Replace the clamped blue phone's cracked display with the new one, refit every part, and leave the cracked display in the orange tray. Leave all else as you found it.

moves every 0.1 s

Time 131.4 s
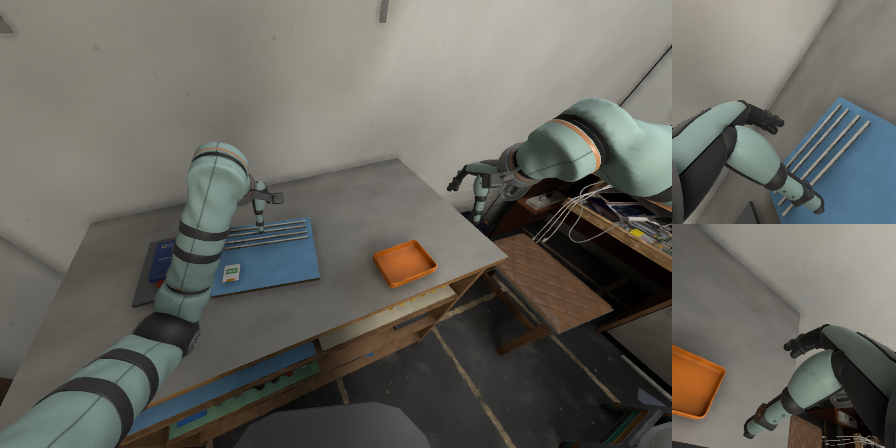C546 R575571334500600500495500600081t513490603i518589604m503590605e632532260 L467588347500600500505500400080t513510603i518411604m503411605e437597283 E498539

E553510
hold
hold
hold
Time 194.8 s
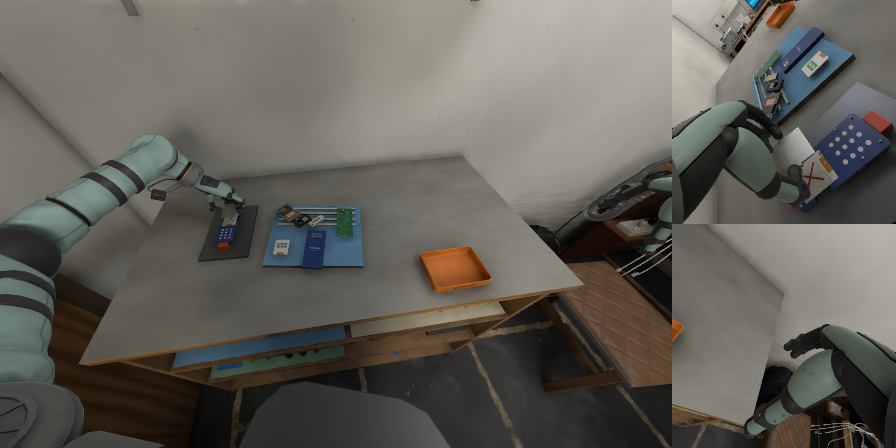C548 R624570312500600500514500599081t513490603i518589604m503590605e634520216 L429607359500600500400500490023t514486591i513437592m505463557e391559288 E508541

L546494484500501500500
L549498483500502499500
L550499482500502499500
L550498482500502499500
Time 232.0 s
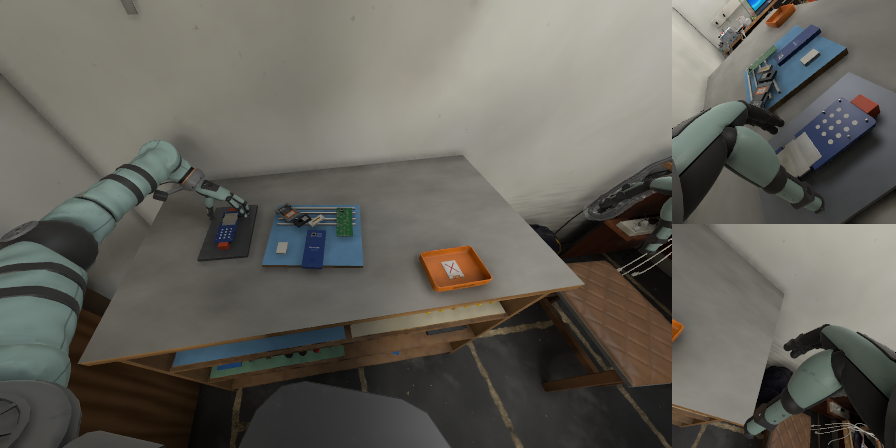C548 R624570312500600500513500599081t513490603i518589604m503590605e634520216 L422614360502599488401501490080t513510603i518411604m503411605e398563294 E508541

L500496499
L501489499
L505482499t500492501i500507501m500504500
L518480499501501500500t500486501i500512501m500509500
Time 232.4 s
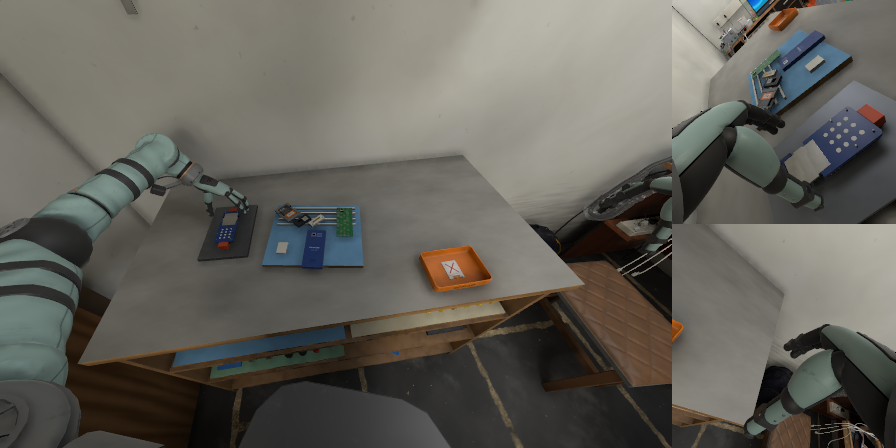C548 R624570312500600500513500599081t513490603i518589604m503590605e634520216 L425609361502599488401501490079t513506604i518416605m503413605e397561294 E508541

L532481499502502500500t500485501i500514501m500512500e502491503
L543488500t499487500i500512500m500512500
L549495500502501499500t499489500i500511500m500512500
L551499501503502499500t500494500i500504500m500512500
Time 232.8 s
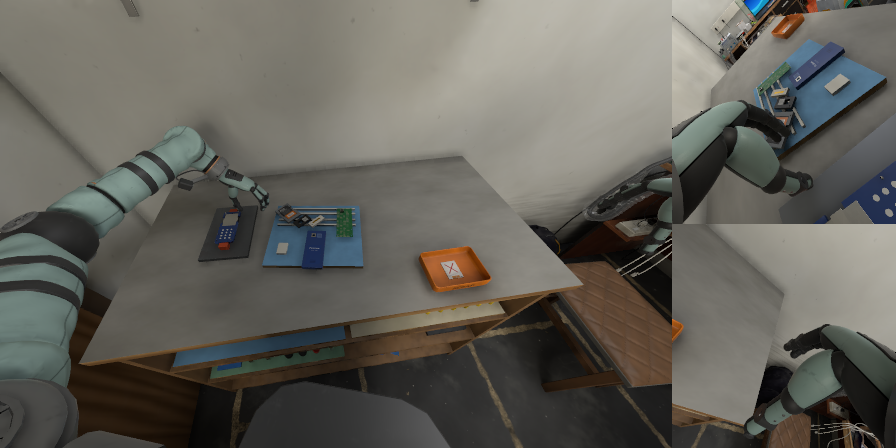C548 R624570312500600500514500599081t513490603i518589604m503590605e634520216 L444606362502600491400501492048t512490604i518431605m504428605e399560296 E508541

L551498501502502500500t500496500i500504500m500505500
L550498500502502500500t501500500i500501500
L550498500503502499500t500496500i500504500
L550498500t500499500i500502500m500503500
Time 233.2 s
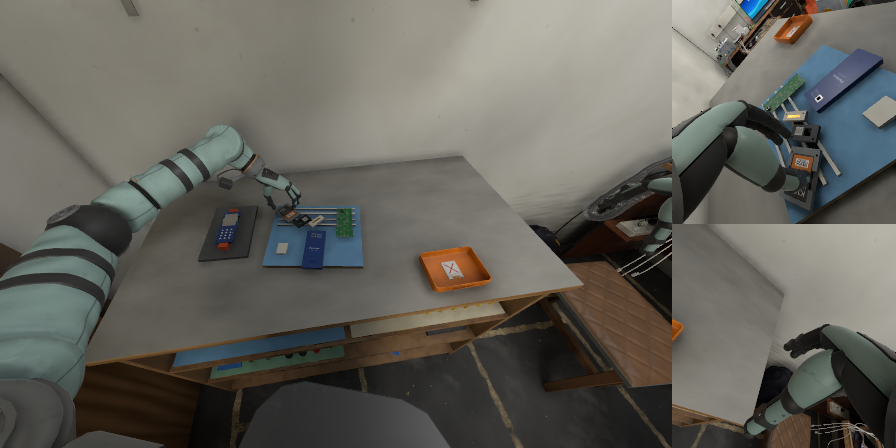C548 R624570312500600500514500599081t513490603i518589604m503590605e634520216 L467606363501600494400501496042t513487604i518434606m504431605e408562302 E508541

L551498501502501500500t500497500i500502500m500502500e528501515
L550499501503502500500t500494499i500505499m500504499e530500514
L550499501503502500500t500501500i500499500m500501500e533500513
L549498500503502500500t500502500i500498500
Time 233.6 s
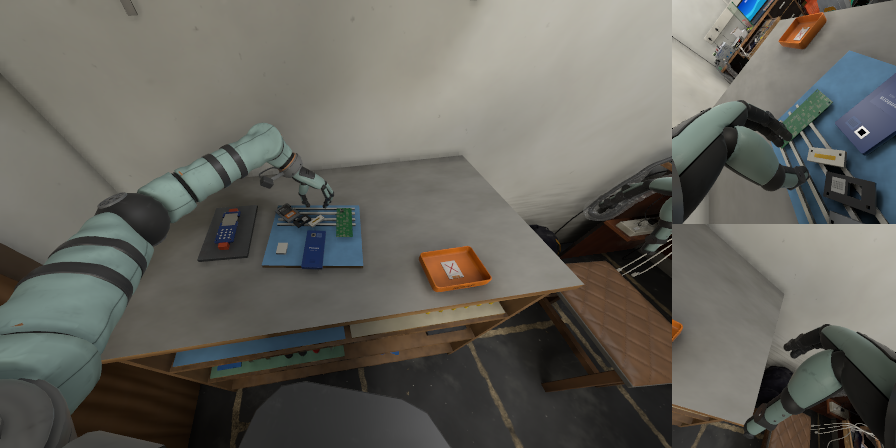C548 R624570312500600500514500599081t513490603i518589604m503590605e633520216 L490605364500600497400500498037t513485604i518436605m504434605e421562308 E508541

L547500500
L541506500502501499500
L531513500502501499500
L517516500
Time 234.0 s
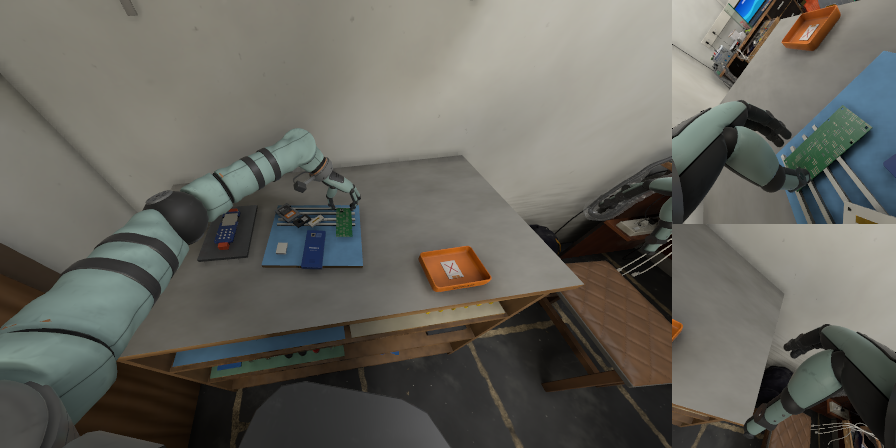C548 R624570312500600500514500599081t513490603i518589604m503590605e633520216 L506610365501600499400501500040t513487604i518434605m504434605e435564311 E508541

L504514499
L499507498
L498500499501500500500
hold
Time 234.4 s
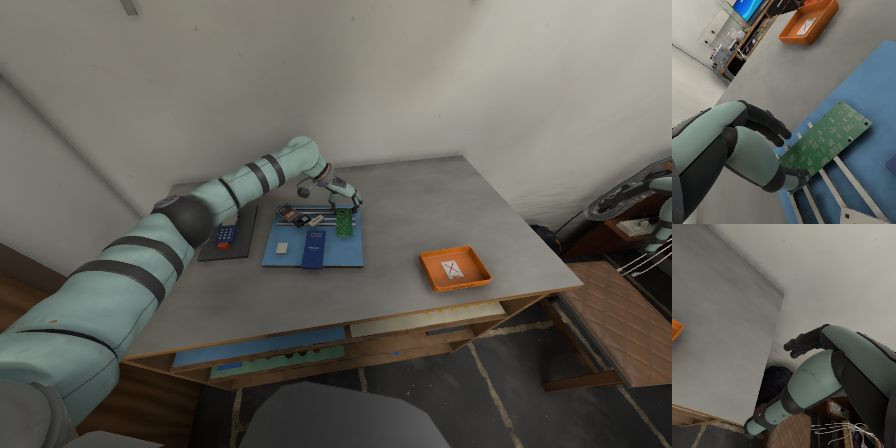C548 R624570312500600500513500599081t513490603i518589604m503590605e633520216 L507613365501600500400501500040t513487604i518434605m504434605e437566311 E508541

hold
L499503498
L498508498
L498508498
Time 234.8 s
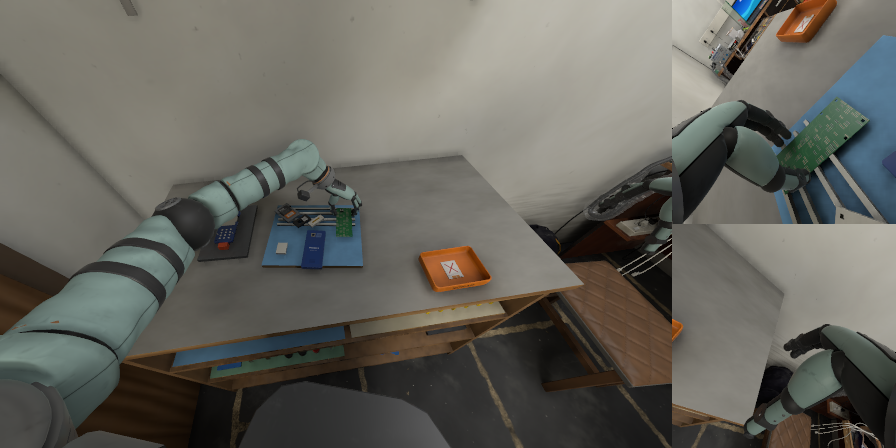C548 R624570312500600500514500599081t513490603i518589604m503590605e633520216 L506616364501600500400501500040t513487604i518434605m504434605e437567310 E508541

L498506498
hold
hold
L499502499t500496500i500505500m500505500
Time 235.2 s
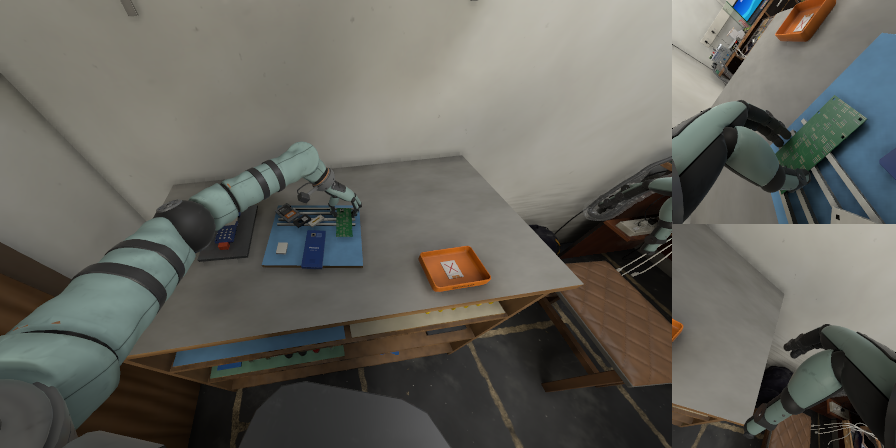C548 R624570312500600500513500599081t513490603i518589604m503590605e633520216 L507616365502600500400502500040t513487604i518434605m503434605e437568310 E508541

Li500503500m500501500
Lt500492499i500505499m500502499
Lt500491499i500506500m500503500
Lm500503500
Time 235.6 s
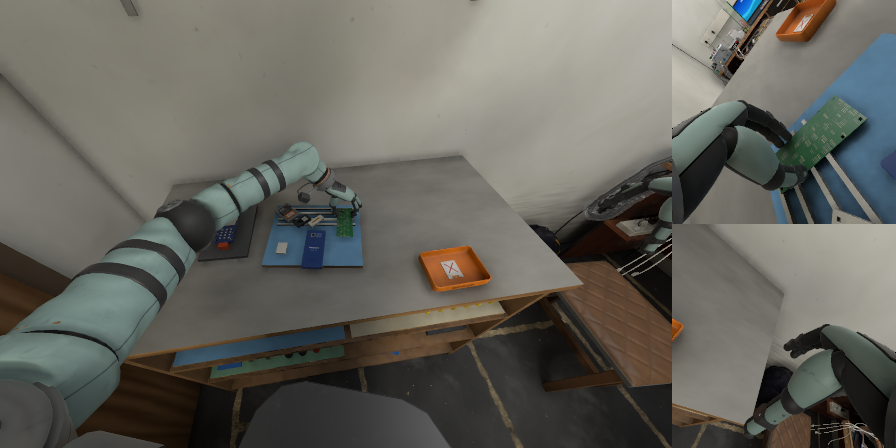C548 R624570312500600500514500599081t513490603i518589604m503590605e633520216 L507616365502600500400502500033t513482604i517437605m503436605e437568310 E508541

L497501500i500505500
L497500500
hold
L498499499
L498498499
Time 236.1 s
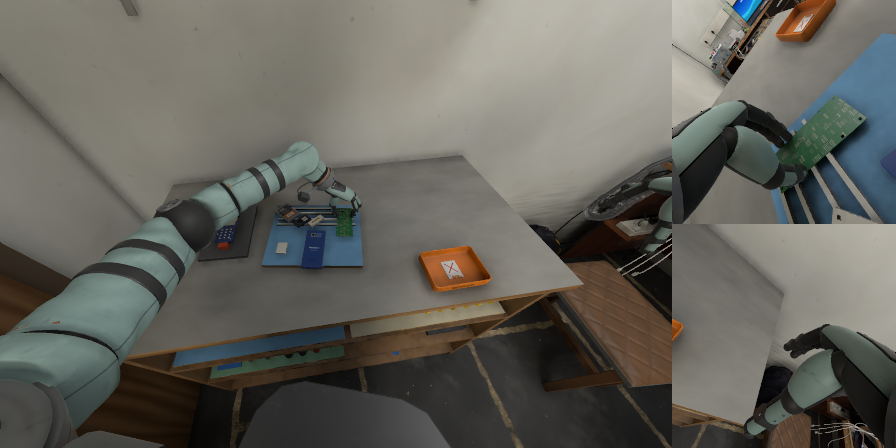C548 R624570312500600500513500599081t513490603i518589604m503590605e633520216 L506616364501600500400501500032t513482604i518438605m503436605e437568310 E508541

L498497499
L499496499
L499495499
L499495499
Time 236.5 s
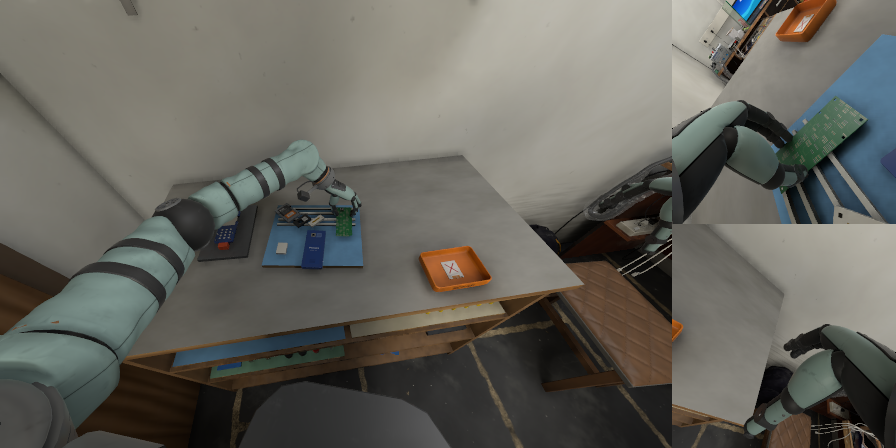C548 R624570312500600500513500599081t513490603i518589604m503590605e633520216 L506615364501600500400501500032t513482604i518438605m503436605e437567310 E508541

L499494499
L499494499
L499495498
hold
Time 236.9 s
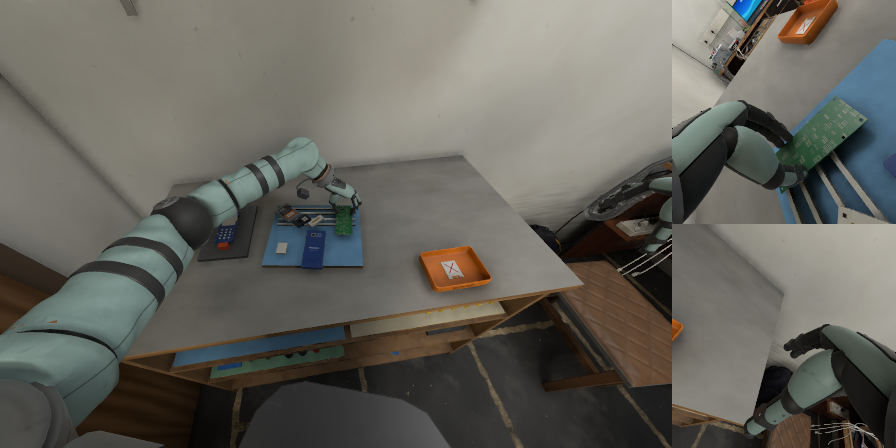C548 R624570312500600500514500599081t513490603i518589604m503590605e633520216 L506613364501600500400501500032t513482604i518438605m503436605e437567310 E508541

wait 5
L498499499
hold
hold
hold
L499490499
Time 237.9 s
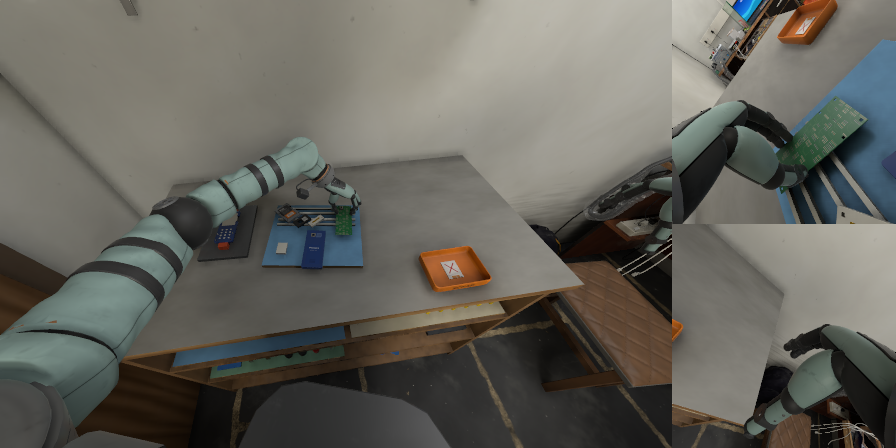C548 R624570312500600500513500599081t513490603i518589604m503590605e633520216 L506614364501600500400501500032t513482604i518438605m503436605e436567310 E508541

L497482499
L488480498
L478482497499500500500
L467489498499499500500
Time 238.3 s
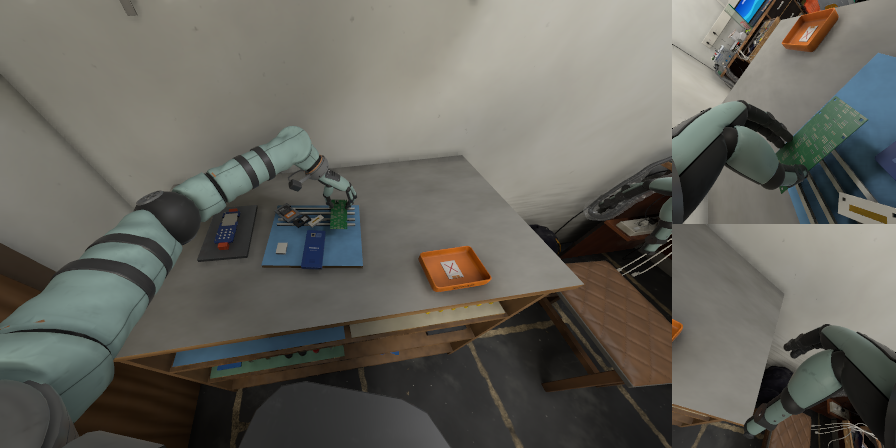C548 R624570312500600500513500599081t513490603i518589604m503590605e633520216 L501606364501600500400501500032t513482604i518438605m503436605e431563310 E508541

L461495498500498499500
L460498497e470498492
L460499497499499500500
L460499497499498500500
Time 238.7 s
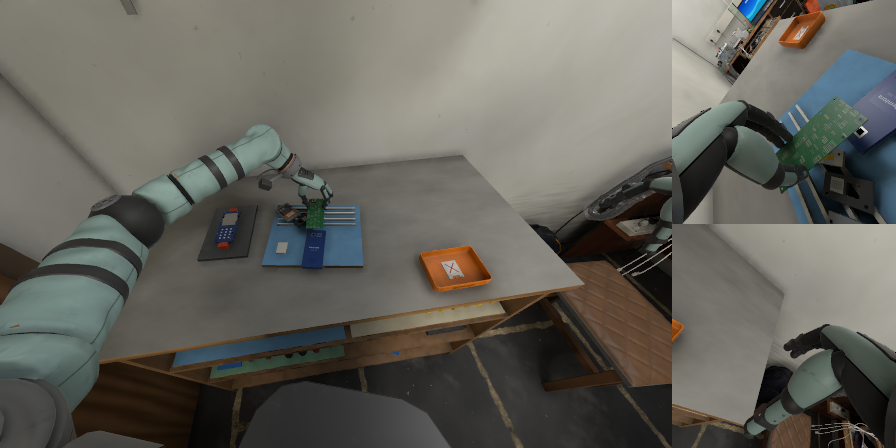C548 R624570312500600500513500599081t513490603i518589604m503590605e634520216 L484605363501600500400501497032t513482604i518438605m503436605e417562306 E508541

L460499497
L459498497499499500500
L459499497499499500500
L460499497500498500500
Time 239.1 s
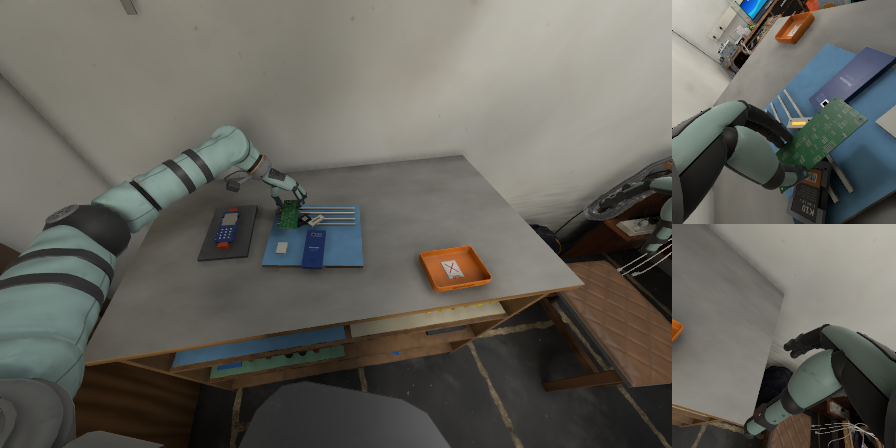C548 R624570312500600500513500599081t513490603i518589604m503590605e634520216 L466605362502600499400502495032t513482604i518438605m503436605e406562301 E508541

L460499497500498500500
L460499497
L461499498499499500500
L460499497499498500500
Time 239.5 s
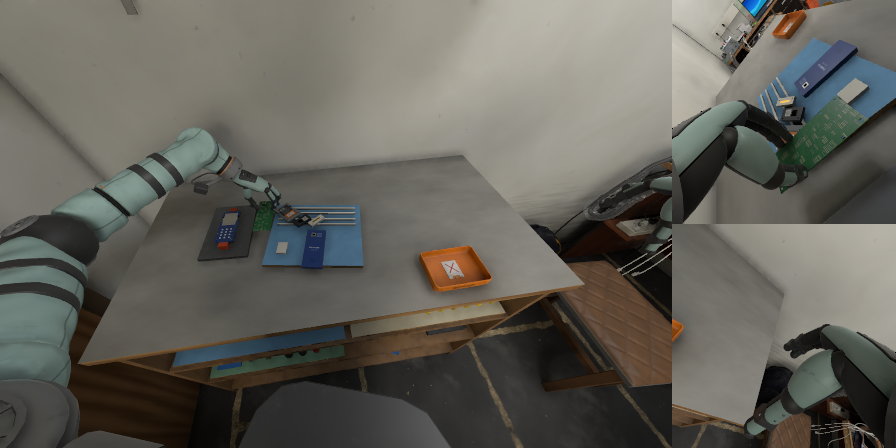C548 R624570312500600500513500599081t513490603i518589604m503590605e634520216 L449605361502600499400502493032t513482604i518438605m503436605e398561295 E508541

L460498497
L460498497500499500500
L461499497500498500500e491494493
L464504497
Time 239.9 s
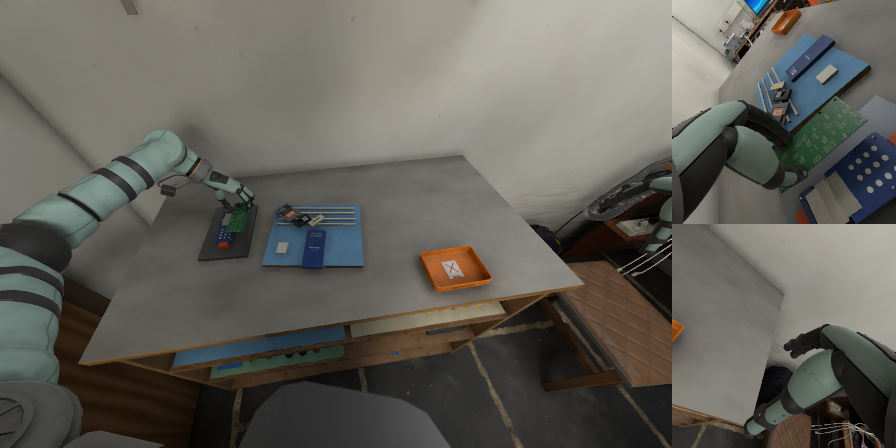C548 R624570312500600500513500599081t513490603i518589604m503590605e634520216 L431605360503600499401503490032t513482604i518438605m503436605e392559290 E508541

L469508498
L481512498i500503499
L493512499500499500500t501495499
L499507499
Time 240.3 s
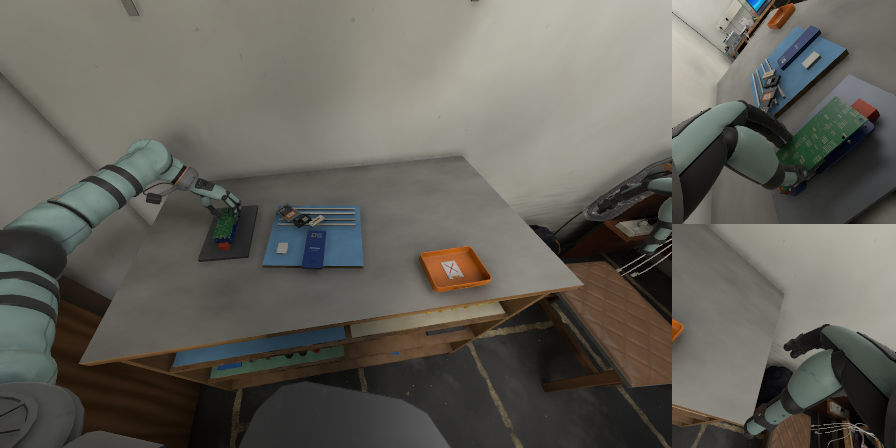C548 R624570312500600500513500599081t513490603i518589604m503590605e634520216 L422611360503600498401503489032t513482604i518438605m503436605e392561289 E508541

L500501499500500501500t501494499
hold
hold
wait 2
L501498499
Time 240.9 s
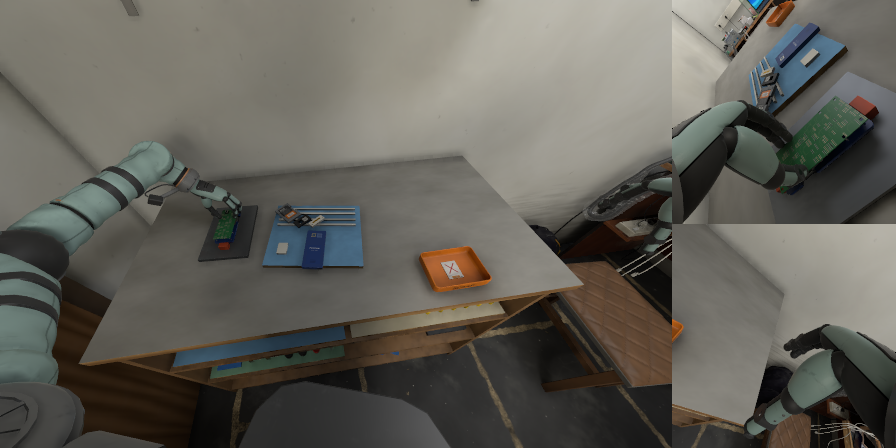C548 R624570312500600500513500599081t513490603i518589604m503590605e634520216 L422612360502600498401502489032t513482604i518438605m503436605e392562289 E508541

hold
hold
hold
L500499498502500500500
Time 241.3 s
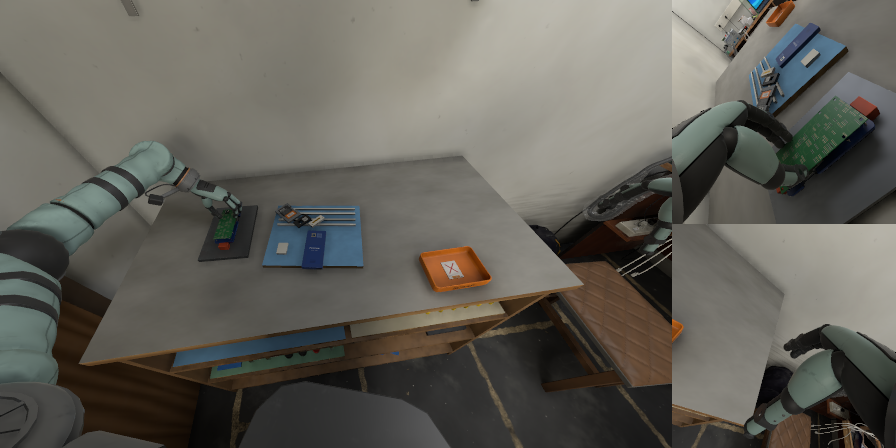C548 R624570312500600500513500599081t513490603i518589604m503590605e634520216 L422611360502600499401502489032t513482604i518438605m503436605e392562289 E508541

L500500498504501500500
L500501498
L501501498
L501501499
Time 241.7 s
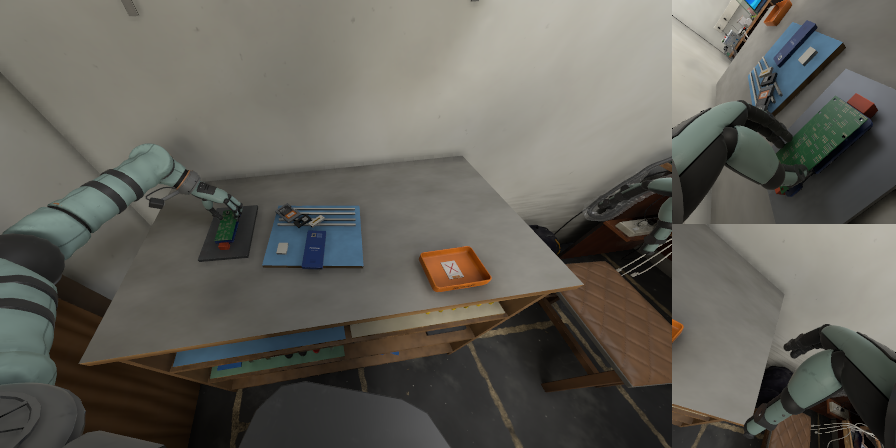C548 R624570312500600500514500599081t513490603i518589604m503590605e634520216 L423612359502600502400502490032t513482604i518438605m503436605e391562287 E508541

L500501500499500499500
L500501499498500499500
L500500499498500500500
L500500499
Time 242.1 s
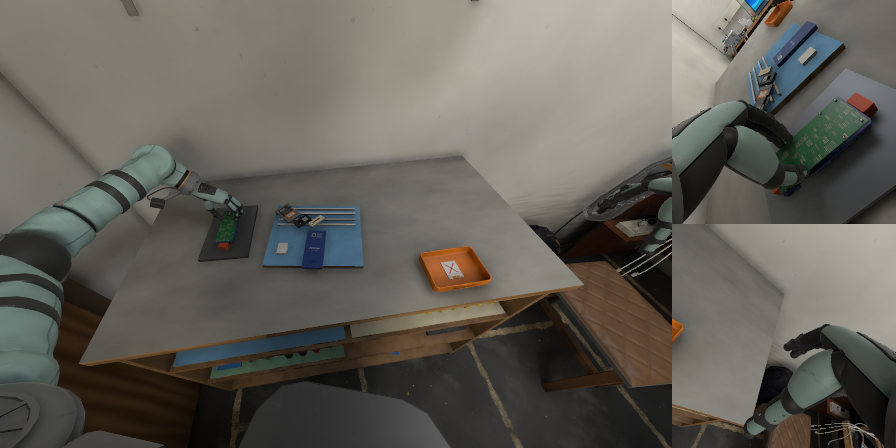C548 R624570312500600500513500599081t513490603i518589604m503590605e634520216 L423613360503600499401503490031t513482604i518441604m504436605e392563288 E508541

L500500499499500500500
hold
hold
L500499499
L500497499
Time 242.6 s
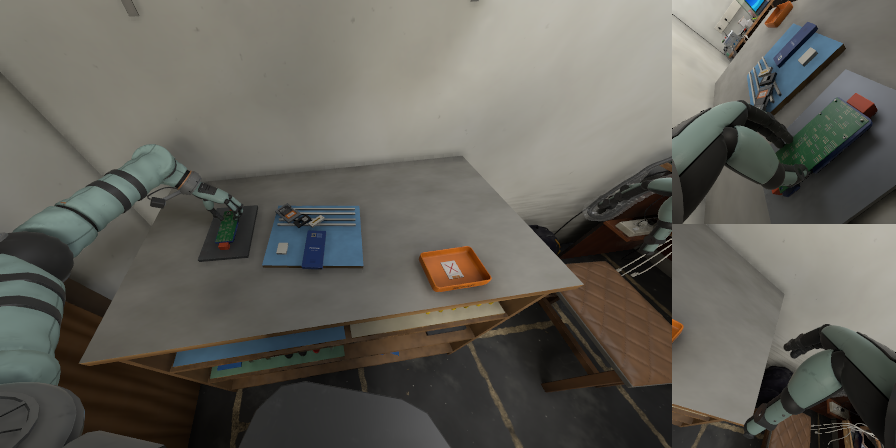C548 R624570312500600500514500599081t513490603i518589604m503590605e634520216 L423613360503600499401503490030t513482604i518441604m503436605e392563289 E508541

L499497500498499500500
L499498500496498499500
L500499500t500495499
L500500499t500496499m500503499
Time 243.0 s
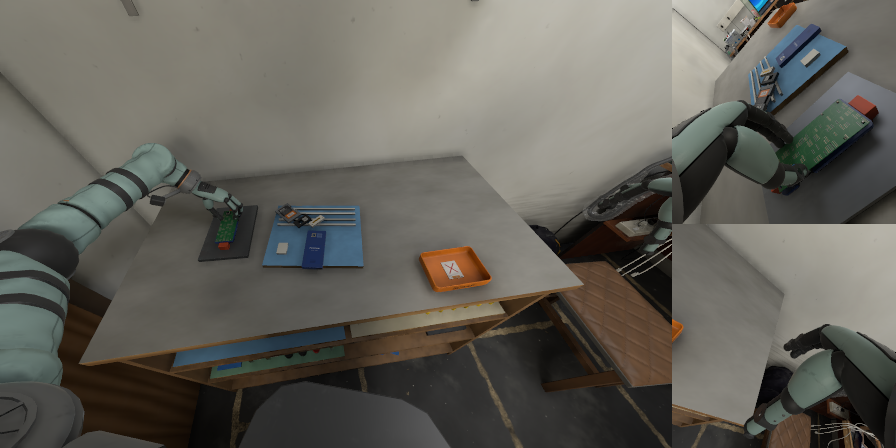C548 R624570312500600500513500599081t513490603i518589604m503590605e634520216 L422613360504600495401503489030t513481604i518441604m504436606e394563290 E508541

L500500499i500499500
hold
L500499499t500495499i500501500
Li500501500
hold
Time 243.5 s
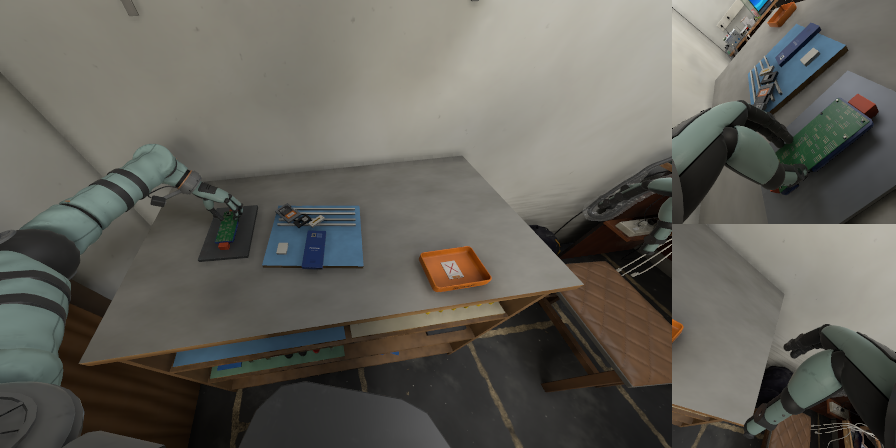C548 R624570312500600500514500599081t513490603i518589604m503590605e634520216 L422614360504600495401503489030t513481604i518441604m503435605e394563290 E508541

hold
L500499499
L500500499
Lt500497499i500498500m500502499
Lt500502500i500495500m500500499
Lt500505501i500494501m500499500
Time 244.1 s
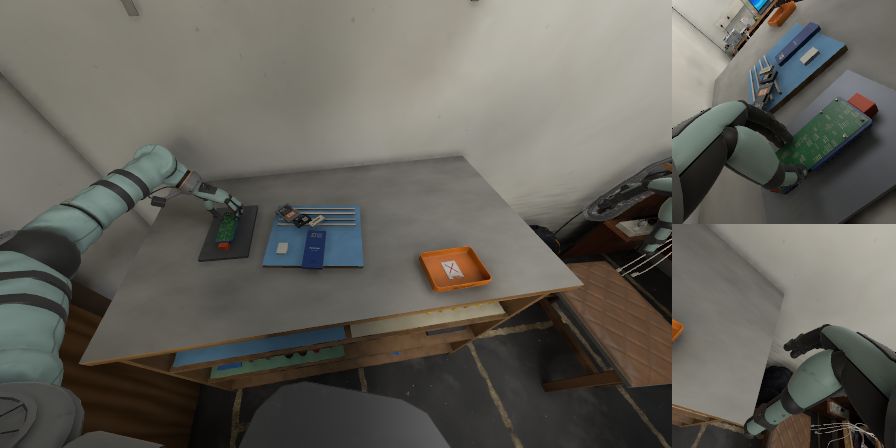C548 R624570312500600500514500599081t513490603i518589604m503590605e634520216 L422614360504600495401503489031t513481604i518439604m503435605e394563290 E508541

Lt499506501i500495501
hold
Lt500504500
Lt500501500
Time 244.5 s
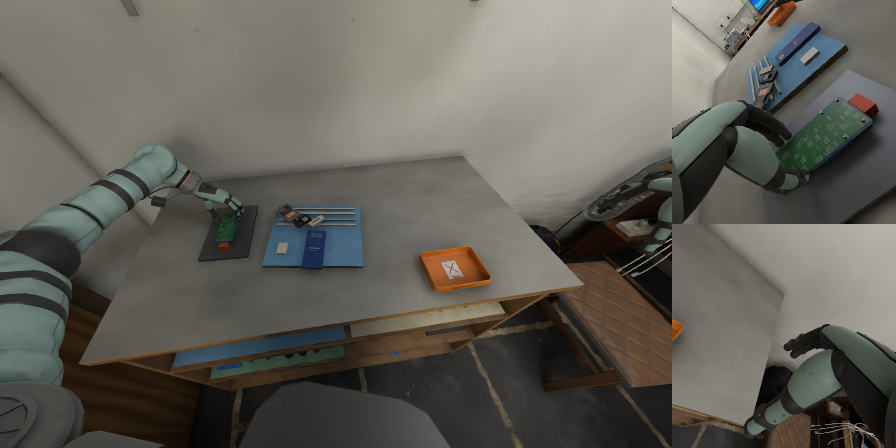C548 R624570312500600500513500599081t513490603i518589604m503590605e634520216 L422614360504600495401503489040t513487605i518435605m503435605e394563290 E508541

hold
L500494498
L500489498
L500491499
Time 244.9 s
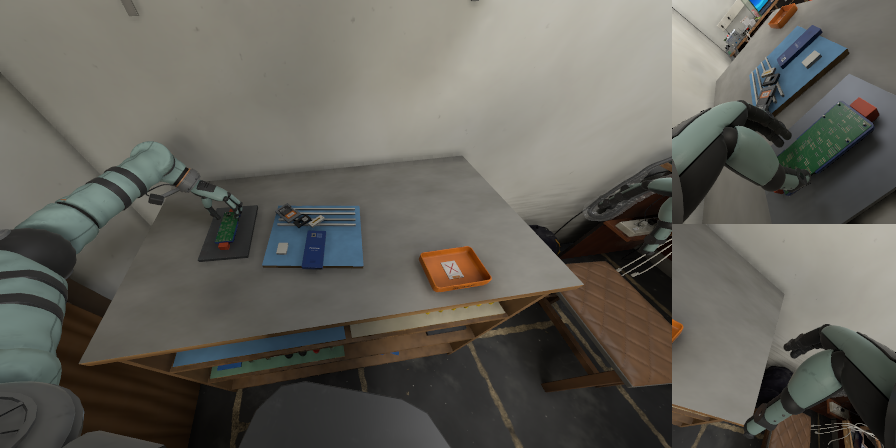C548 R624570312500600500513500599081t513490603i518589604m503590605e634520216 L422612360504600495401503489040t513487605i518435605m503435605e393562290 E508541

hold
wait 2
Lt500502500i500496500m500504498
Lt500509501i498488501m500517489
Lt500517500i496481500m501524476
